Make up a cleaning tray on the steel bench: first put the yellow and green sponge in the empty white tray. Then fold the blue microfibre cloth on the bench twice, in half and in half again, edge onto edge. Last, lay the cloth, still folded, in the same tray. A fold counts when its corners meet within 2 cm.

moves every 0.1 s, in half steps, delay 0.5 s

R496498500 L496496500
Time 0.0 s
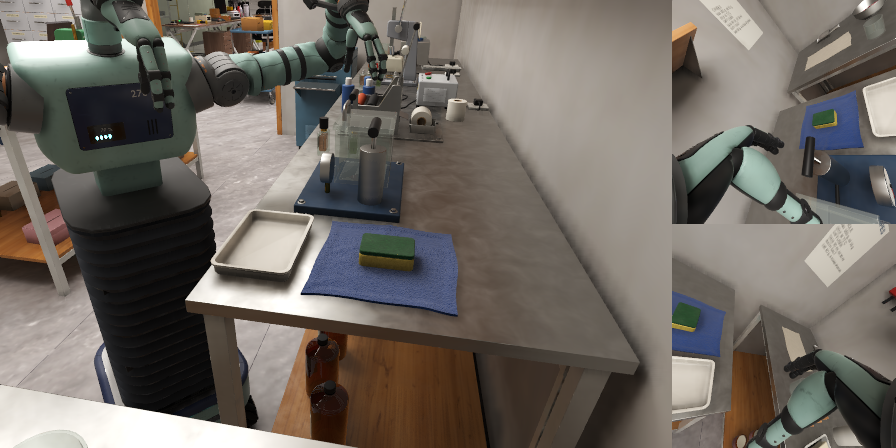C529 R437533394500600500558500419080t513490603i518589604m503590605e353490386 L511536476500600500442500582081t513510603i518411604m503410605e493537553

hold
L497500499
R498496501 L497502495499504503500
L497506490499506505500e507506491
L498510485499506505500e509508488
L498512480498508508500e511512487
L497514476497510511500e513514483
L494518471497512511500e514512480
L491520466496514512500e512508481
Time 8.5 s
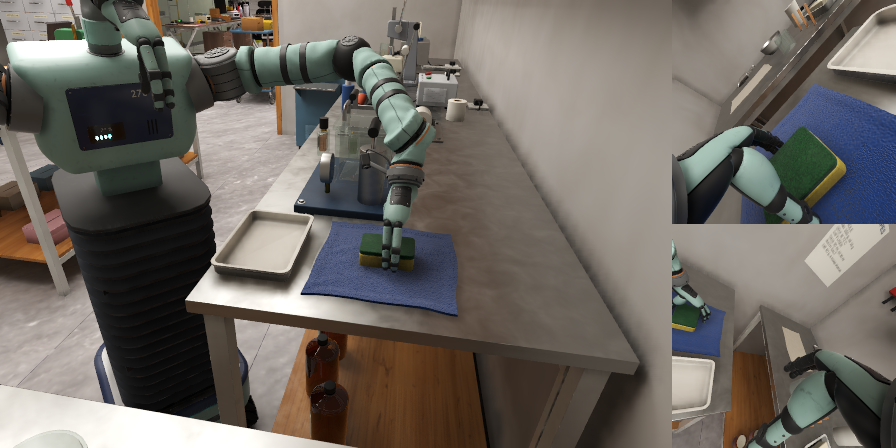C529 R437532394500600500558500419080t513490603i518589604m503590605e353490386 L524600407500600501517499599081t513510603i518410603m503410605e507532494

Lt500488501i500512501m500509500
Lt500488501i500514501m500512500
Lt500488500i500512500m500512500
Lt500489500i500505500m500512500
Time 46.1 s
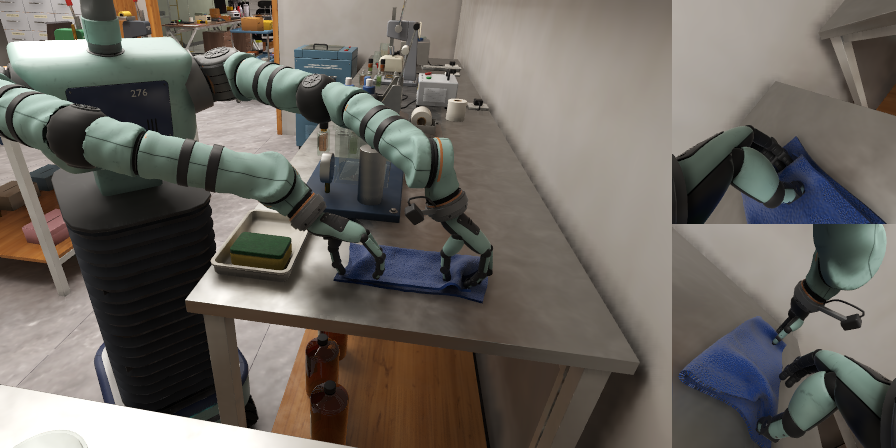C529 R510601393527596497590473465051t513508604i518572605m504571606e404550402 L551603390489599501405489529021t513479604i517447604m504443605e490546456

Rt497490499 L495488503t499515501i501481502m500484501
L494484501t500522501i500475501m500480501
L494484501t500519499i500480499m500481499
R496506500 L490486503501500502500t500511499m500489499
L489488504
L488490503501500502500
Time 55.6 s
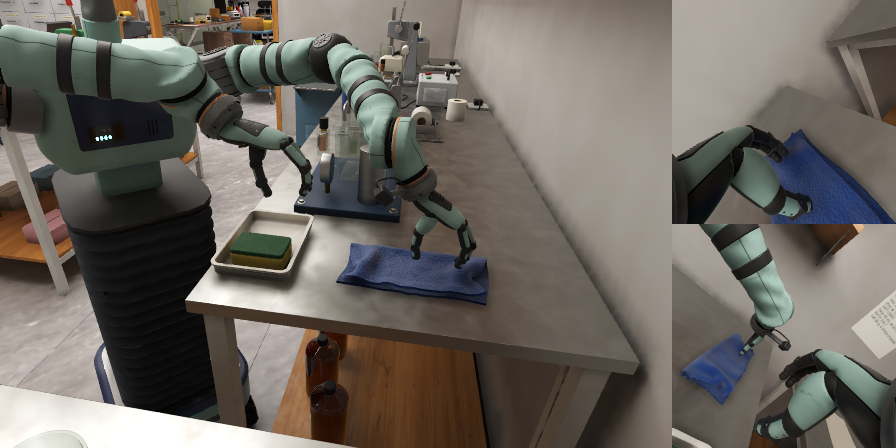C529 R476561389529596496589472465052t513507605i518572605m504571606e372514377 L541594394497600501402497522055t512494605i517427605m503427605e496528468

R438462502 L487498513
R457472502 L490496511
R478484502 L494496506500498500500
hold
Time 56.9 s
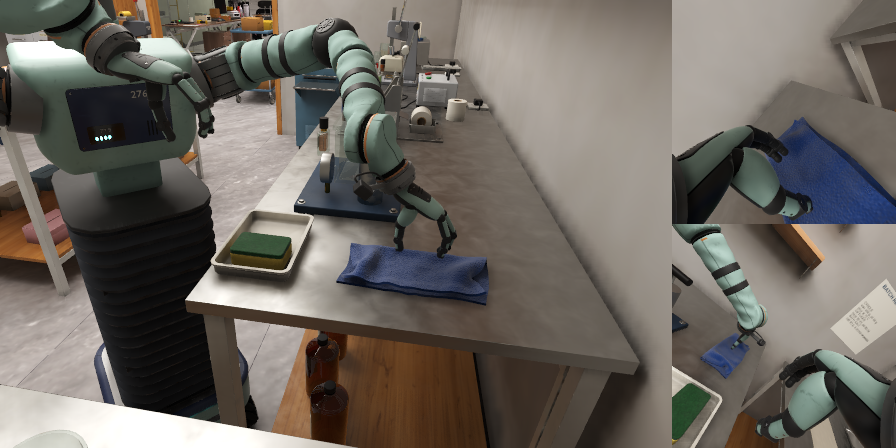C529 R448543390528596496590473465052t513507605i518572605m504571606e344503375 L535594399500600500402500519055t512494605i517427605m503427605e497523472

hold
L498504501
L499516498497502499500
L498524497
L497524499
L498520501
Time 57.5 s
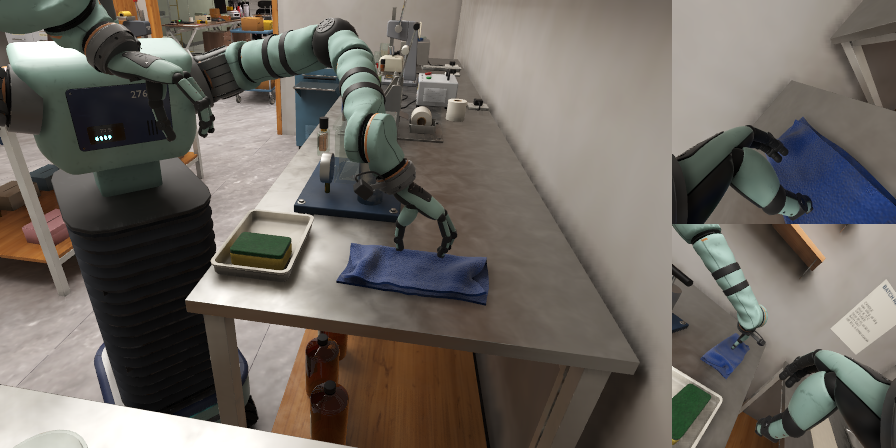C529 R448543391528596496590473465052t513507605i518572605m504571606e344503375 L535594399500600500402500519055t512494605i517427605m503427605e497522472

L498514501
L497510502
L497510502
L497506502
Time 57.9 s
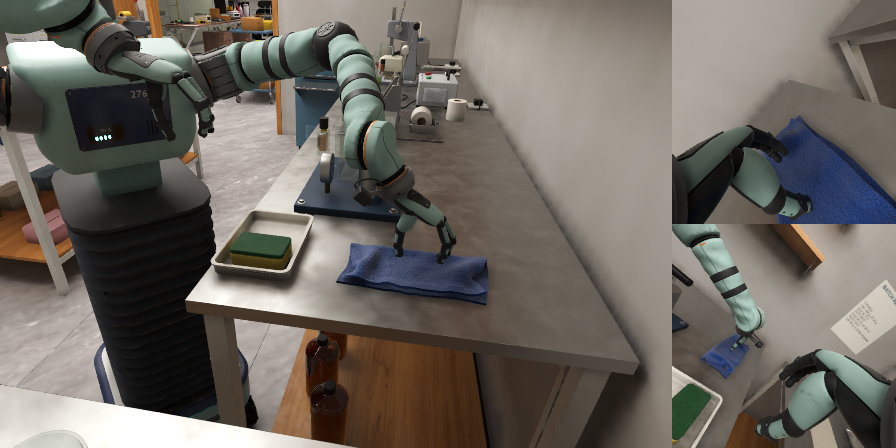C529 R448543391528596496590473465052t513507605i518572605m504571606e344503375 L536598398500600499402500520055t512494605i517427605m503427605e497525471

hold
L498498501
hold
hold
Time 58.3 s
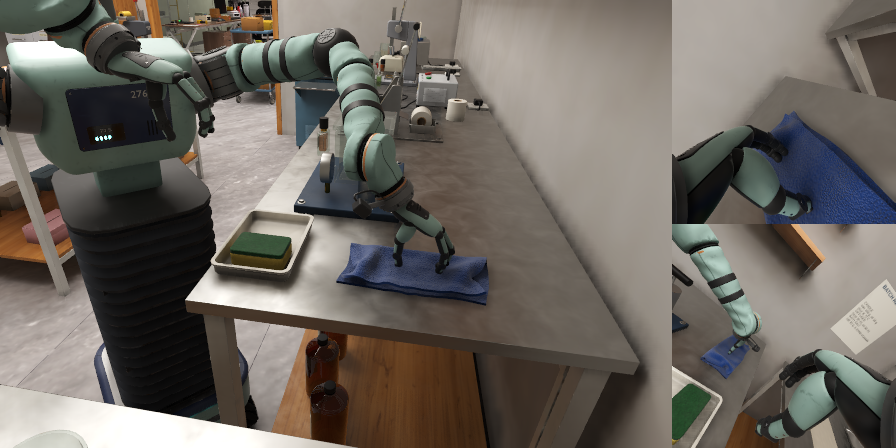C529 R448543391528596496590473465052t513507605i518572605m504571606e344503375 L536602398500600499402500520055t512494605i517427605m503427605e498527471

hold
L498500501i501500500
L498502501t501501500
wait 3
L498502501t500495500i500506500m500505500
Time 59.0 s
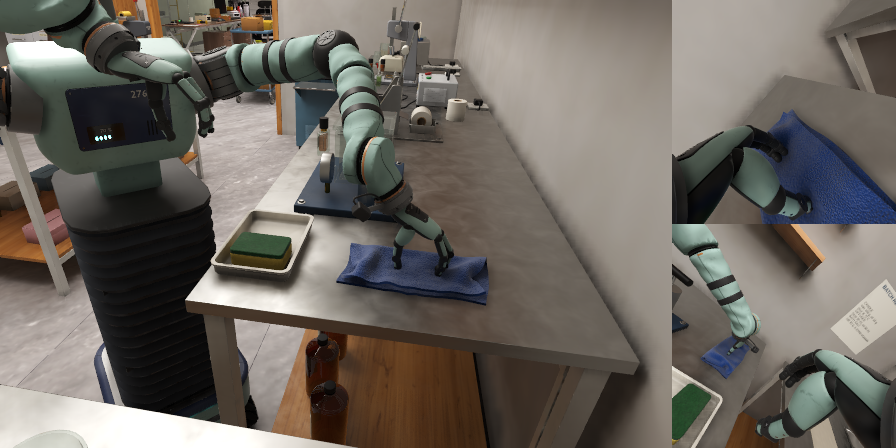C529 R448543391528596496590473465052t513507605i518572605m504571606e345503375 L535603398500600499402500520055t512494604i518427605m503427605e498528470

hold
Lm500505500
Lt500495500i500505500m500505500
L499504503t500495500i500505500m500505500
Li500505500m500505500
Lt500495500i500505500m500505500
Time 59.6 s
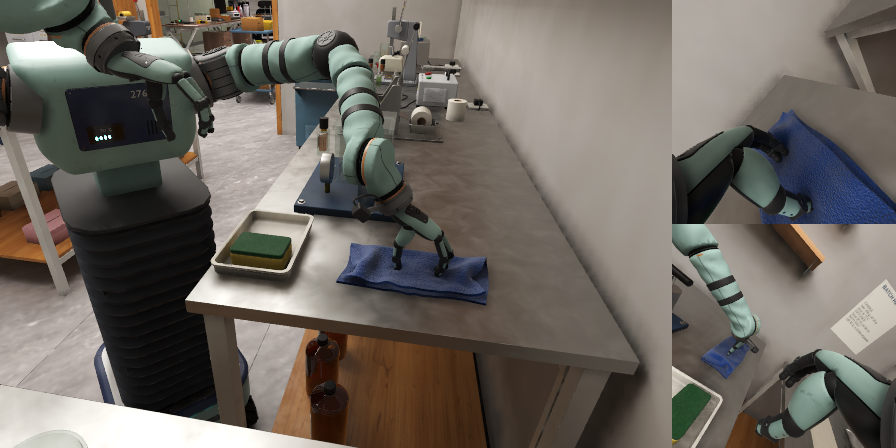C529 R448543391528596496590473465052t513507605i518572605m504571606e345503375 L535603398500600499402501520050t512493604i518430605m503430605e498528470

Li500505500m500504500
Lt500495500i500505500m500504500
Li500505500m500504500
Lt501495500i500505500m500504500
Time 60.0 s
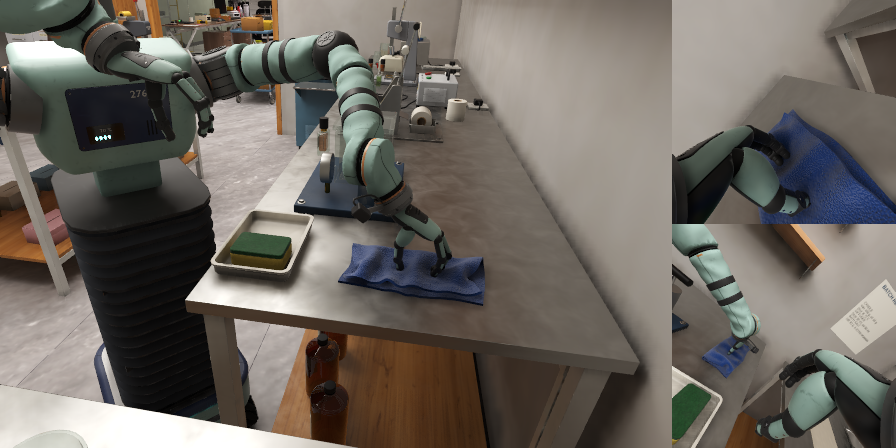C529 R448543391528596496590473465052t513507605i518572605m504571606e345503375 L535603398500600499402501520042t512489604i518435605m504435605e498528470

Lt501495500i500505500m500504501
Li500505500m500504501
Lt500495500i500505500m500504501
Lt500495500i500505500m500505500
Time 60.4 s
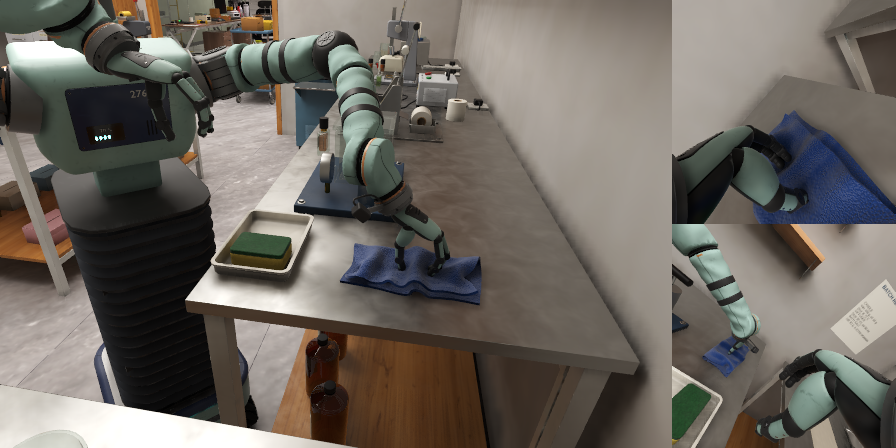C529 R448543391528596496590473465052t513507605i518572605m504571606e345503375 L535603398500600499402501520034t512486604i518440605m504439605e498528470

Lt500495500i500505500m500505500
L498502504t500495500i500505500m500505500
Lt500494500i500505500m500505500
L499504503t500494500i500505500m500505500
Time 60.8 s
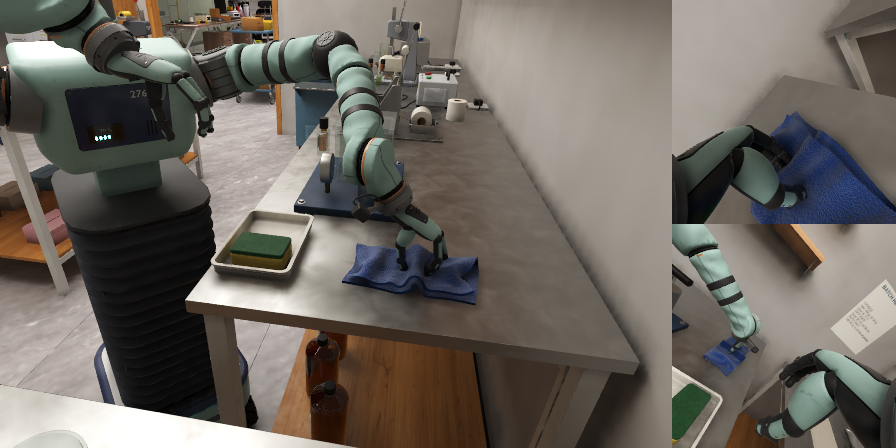C529 R448543391528596496590473465052t513507605i518572605m504571606e345503375 L535603398500600499402501520025t513483605i518445605m504444605e498528470

Lt500494500i500506500m500505500
Lt500493500i500506500m500505500
Lt500492499i500507499m500505500
L498504501t500497499i500508498m500506500
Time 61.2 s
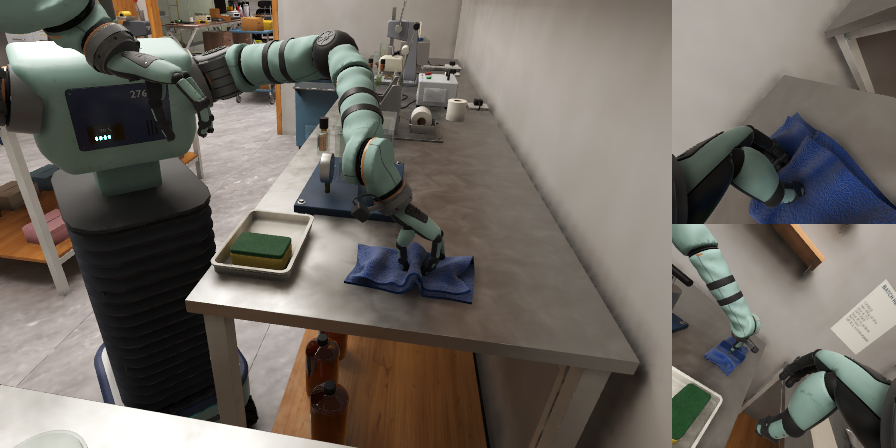C529 R448543391528596496590473465052t513507605i518572605m504571606e345503375 L535603398500600499402501520014t512478605i518451606m504451605e498528470

Li500504499m500506500
L499504503t500492499i499504499m500502499
Lt501486497i499506498m500501498
Lt501482496i499508497m500502498
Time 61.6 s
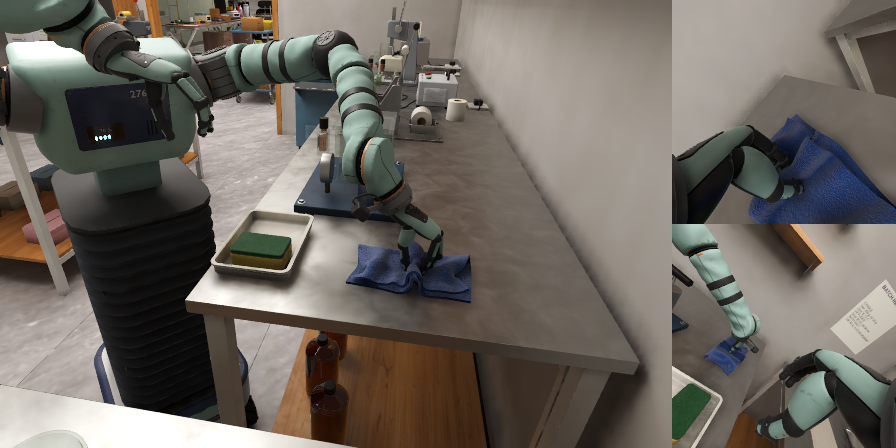C529 R448543391528596496590473465052t513507605i518572605m504571606e345503375 L535603398500600499402501520009t513477606i518455606m504454606e498528470

L499502503t501481495i499510496m500504498
hold
hold
L499488503
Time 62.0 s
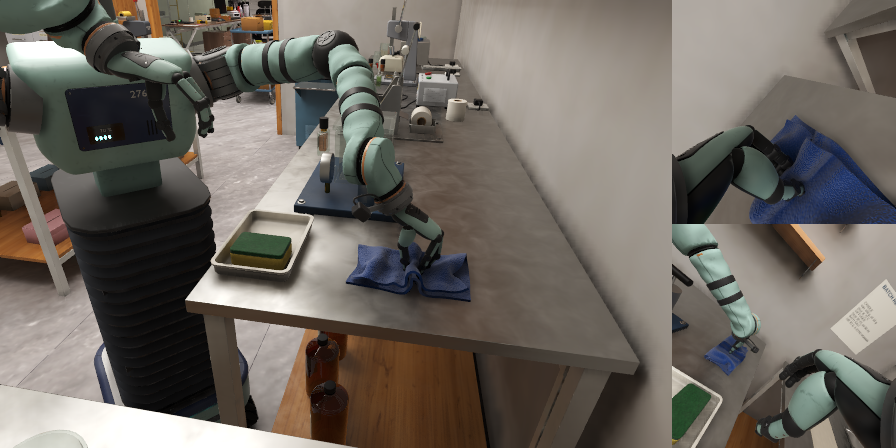C529 R448543391528596496590473465052t513507605i518572605m504571606e345503375 L535603398500600499402500520008t512478606i518457606m504457606e498528470

L501476502502500499500
L504468500
L511462498
L522450498500500500500t501483495
L533440497
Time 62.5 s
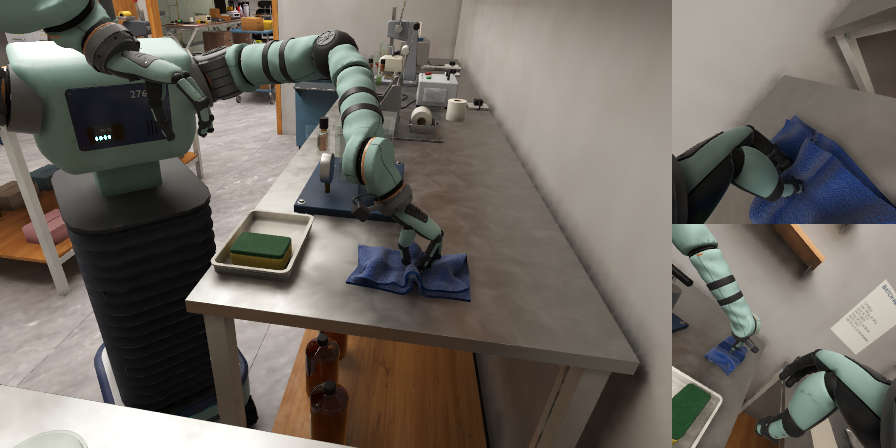C529 R448543391528596496590473465052t513507605i518572605m504571606e345503375 L535602398500600499402500520006t513476606i519458606m503456606e498527471

L540436493
L542436492500500500500
L540436493
L538438494
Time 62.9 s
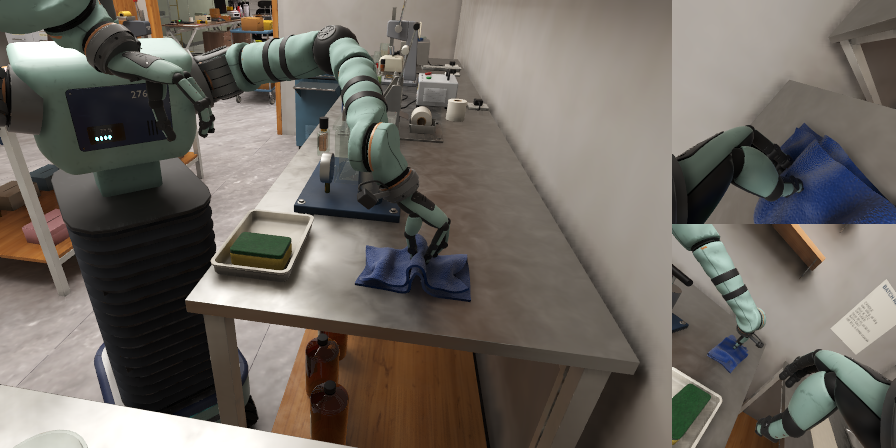C529 R448543391528596496590473465052t513507605i518572605m504571606e344503375 L540592397500600500402500520006t513475606i519457606m503456606e497525472

L530448496
L521462497
L511478498
hold
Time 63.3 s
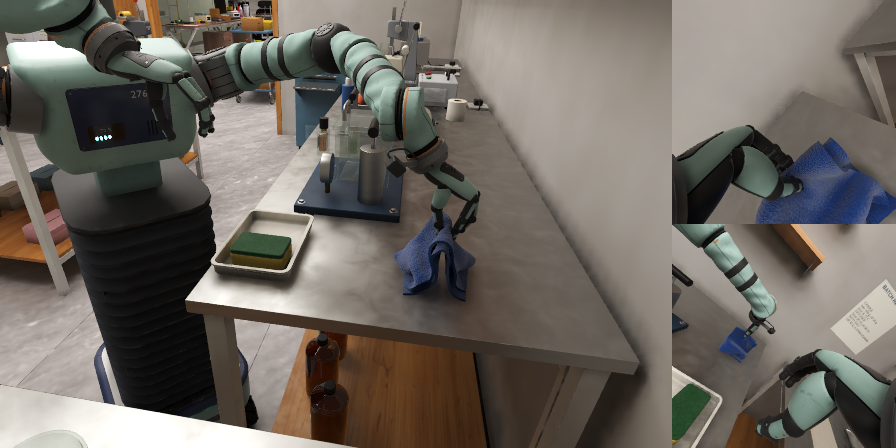C529 R448543391528596496590473465052t513507605i518572605m504571606e344503375 L548580395500600500402499520006t513475606i519458606m503456606e496525469

hold
hold
L496496505
hold
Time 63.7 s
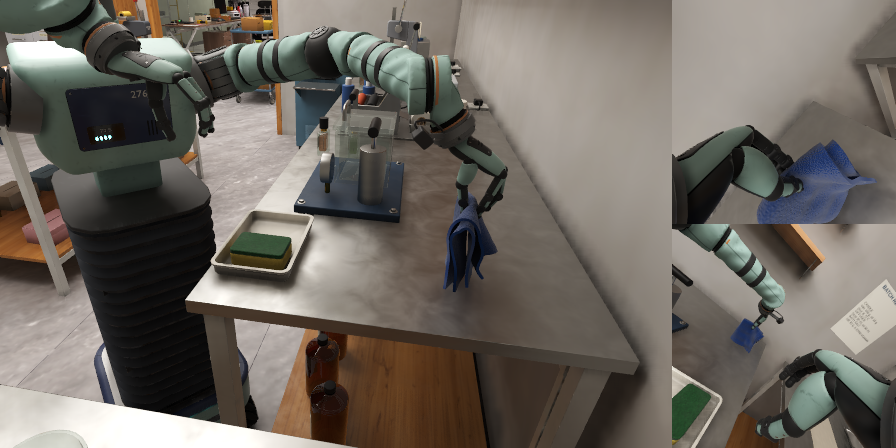C529 R448543391528596496590473465052t513507605i518572605m504571606e344503375 L554572394499600500402499520006t513475606i519458606m503456606e494526465

hold
hold
hold
hold
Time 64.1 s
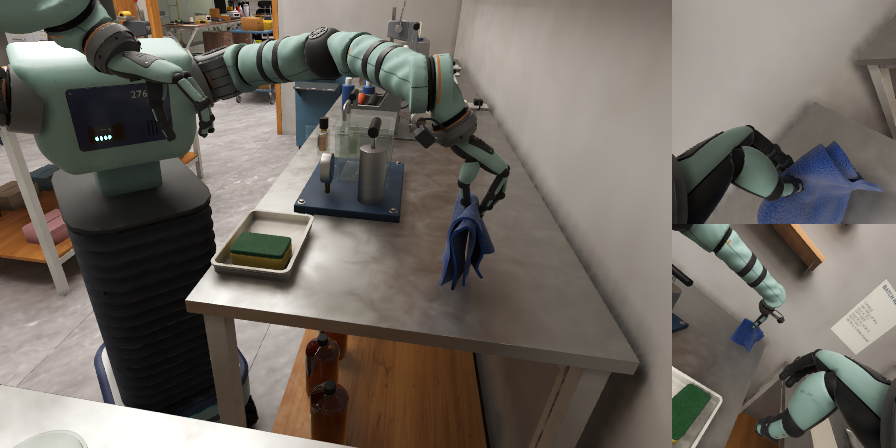C529 R448543391528596496590473465052t513507605i518572605m504571606e344503375 L554572394500600500402500520006t513475606i519458606m503456606e494526465

hold
hold
hold
hold
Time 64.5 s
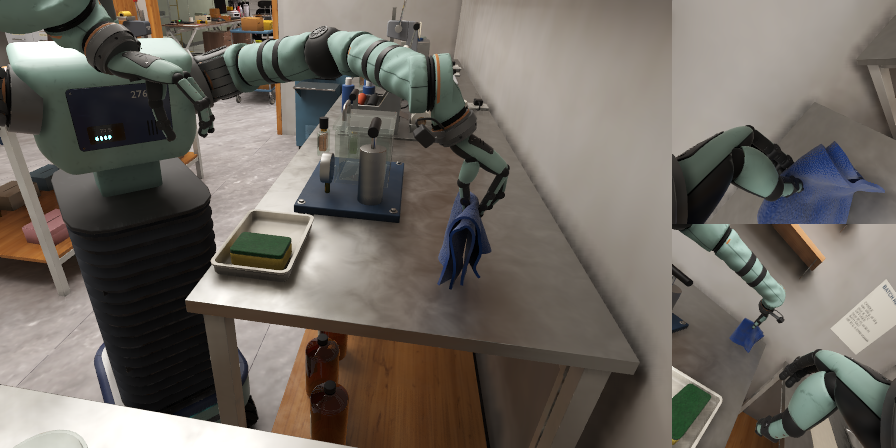C529 R448543391528596496590473465052t513507605i518572605m504571606e344503375 L554572394500600500402500520006t513475606i519458606m503456606e494526465

hold
hold
hold
hold
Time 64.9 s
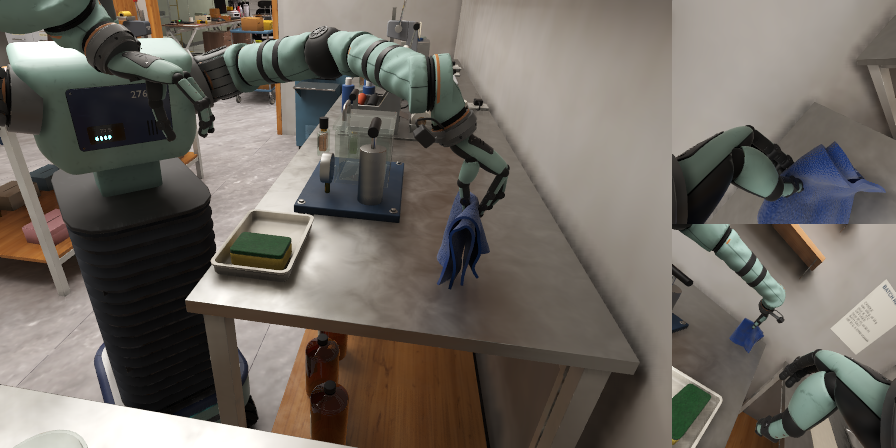C529 R448543391528596496590473465052t513507605i518572605m504571606e344503375 L554572394500600500402500520006t513475606i519458606m503456606e494526465

hold
hold
hold
hold
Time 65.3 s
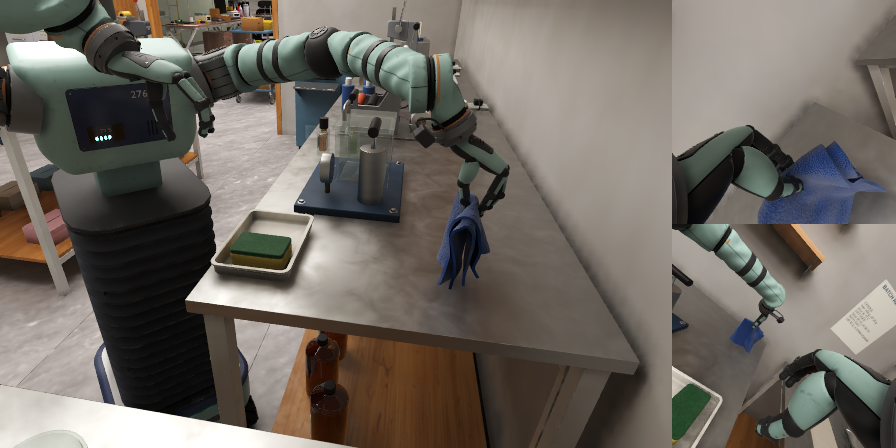C529 R448543391528596496590473465052t513507605i518572605m504571606e344503375 L554572394500600500402500520006t513475606i519458606m503456606e494526465

hold
hold
hold
hold
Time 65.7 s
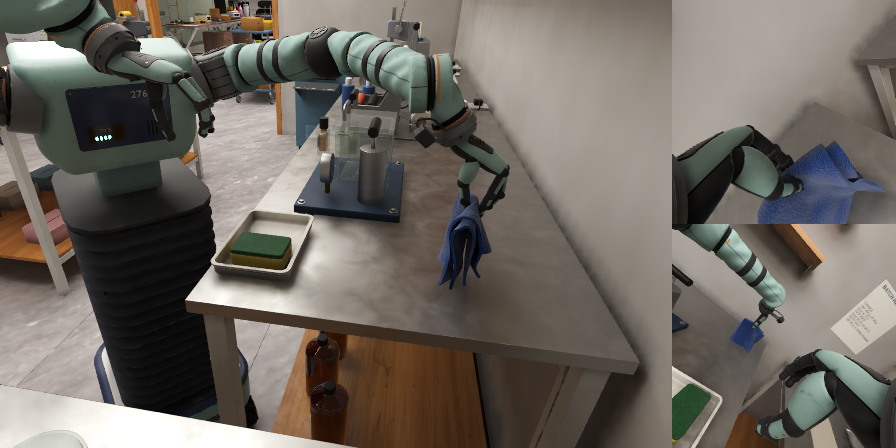C529 R448543391528596496590473465052t513507605i518572605m504571606e344503375 L554572394500600500402500520006t513475606i519458606m503456606e494526465

hold
hold
hold
hold
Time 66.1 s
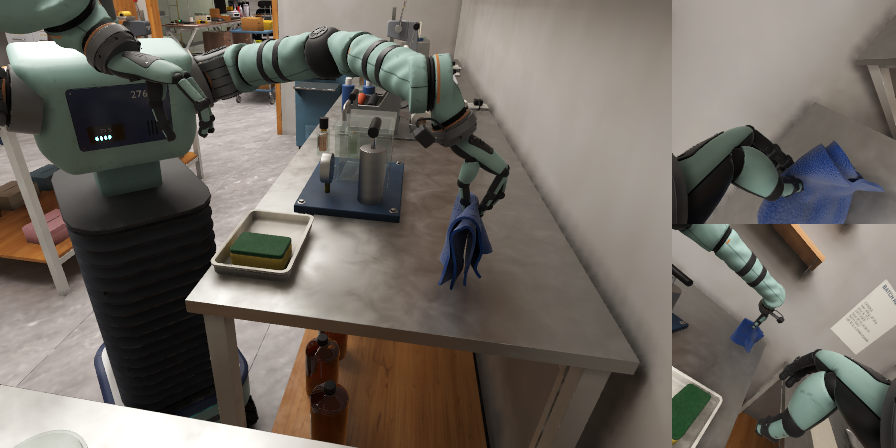C529 R448543391528596496590473465052t513507605i518572605m504571606e344503375 L554572394500600500402500520006t513475606i519458606m503456606e494526465

hold
L484510505
L472524507
L462524511e505484520
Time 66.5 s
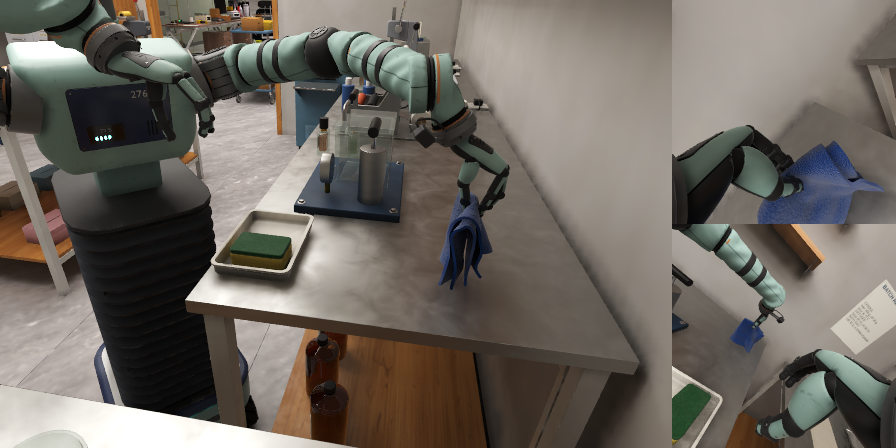C529 R448543391528596496590473465052t513507605i518572605m504571606e344503375 L554572394500600500402500520006t513475606i519458606m503456606e494526465

L452518513
L444512515
L441510514
L441512514
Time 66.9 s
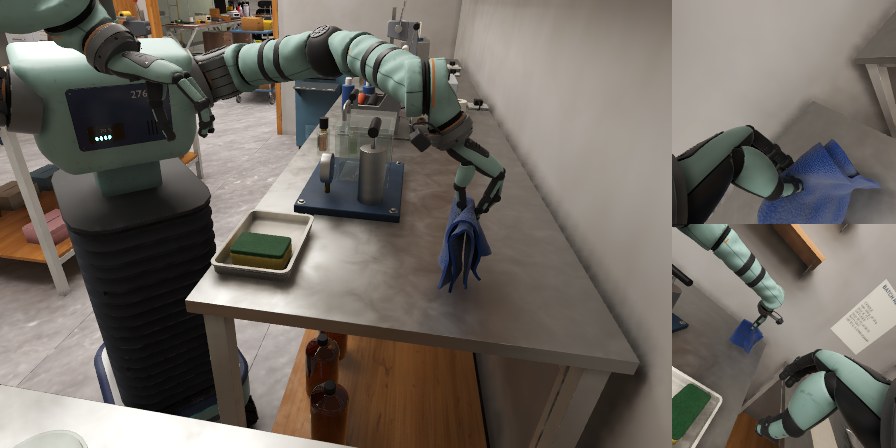C529 R448543391528596496590473465052t513507605i518572605m504571606e344503375 L551575395500600500402500520006t513475606i519458606m503456606e495525467

L442516511
L442518511
L442522511
L446524511
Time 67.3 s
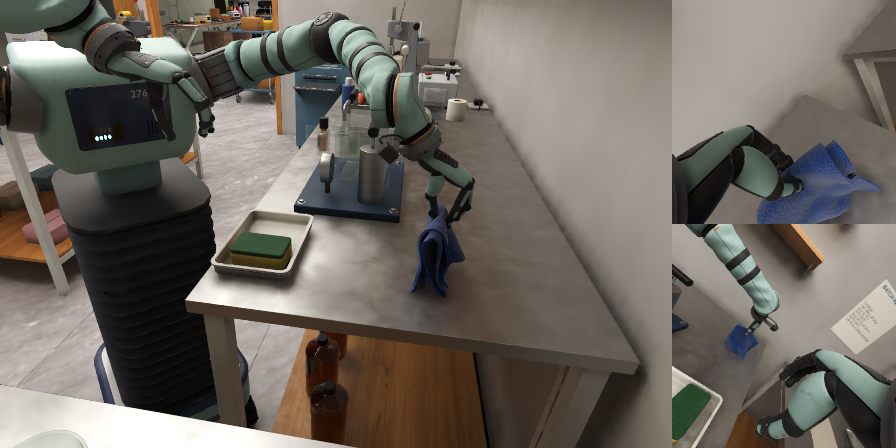C529 R448543391528596496590473465052t513507605i518572605m504571606e344503375 L540580397501600500402501520006t513475606i519457606m503456606e496519473

L449528512
L453530512
L457530509
L457528509
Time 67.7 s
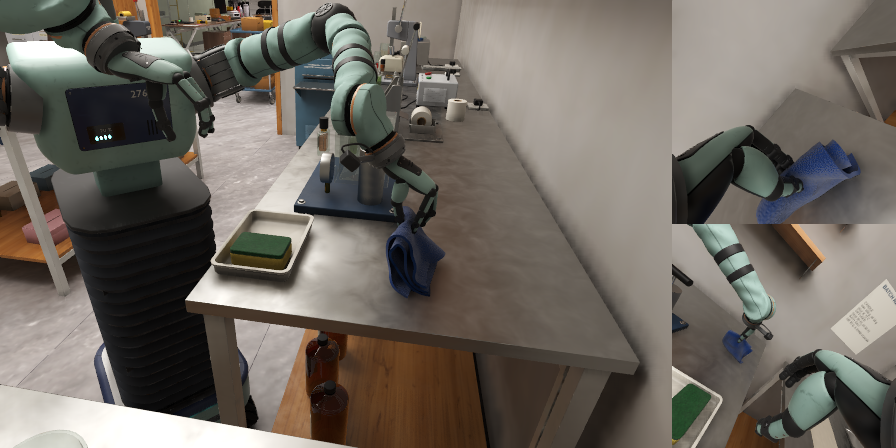C529 R448543391528596496590473465052t513507605i518572605m504571606e345503375 L526585400501600500402501520006t513475606i519457606m503456606e496516476

L459526510
L466520509
L469516507
L471514506
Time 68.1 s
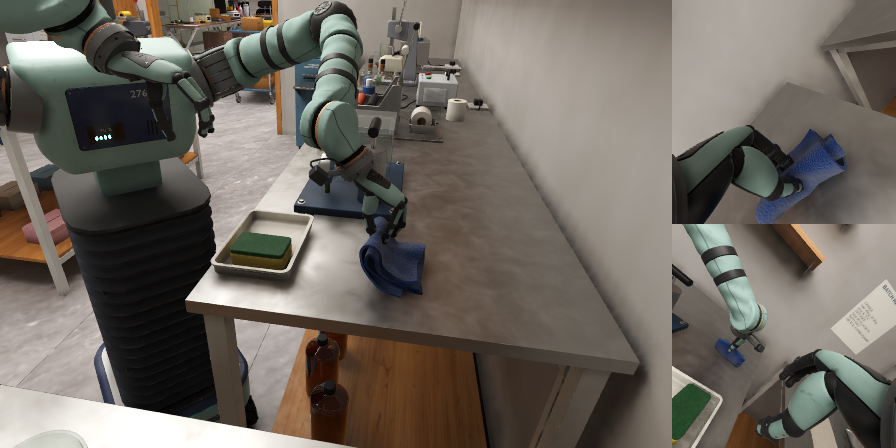C529 R448543391528596496590473465052t513507605i518572605m504571606e345503375 L517592402501600500402501520006t513475606i519458606m503456606e496516475

L475510505
L484504505e495500491
Le494498490
hold
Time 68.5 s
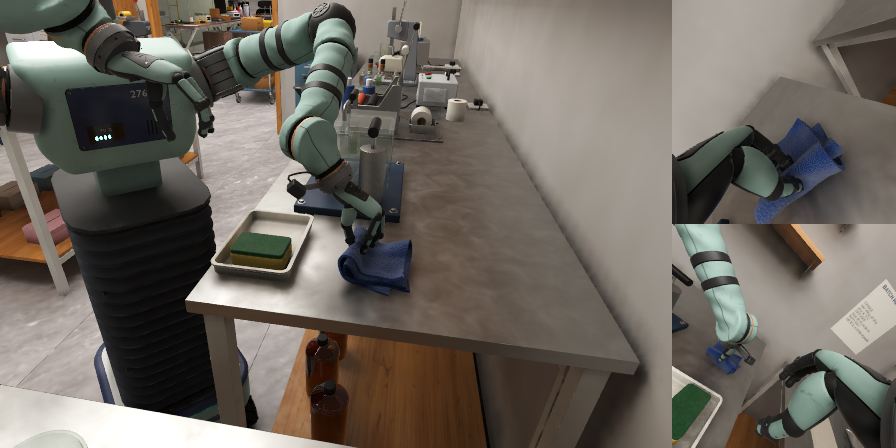C529 R448543391528596496590473465052t513507605i518572605m504571606e344503375 L509598403500600500402500520006t513475606i519458606m503456606e495516473

R499496503
hold
hold
L500498500
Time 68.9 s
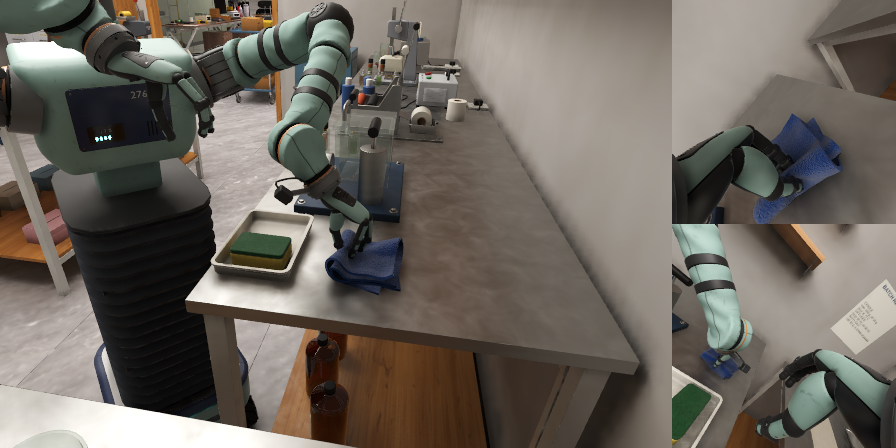C529 R448543391528596497590473465052t513507605i518572605m504571606e345503375 L506600404500600500402500520006t513475606i519458606m503456606e494516472

hold
hold
L497496502
L495496503t501491497i499501499m500497499
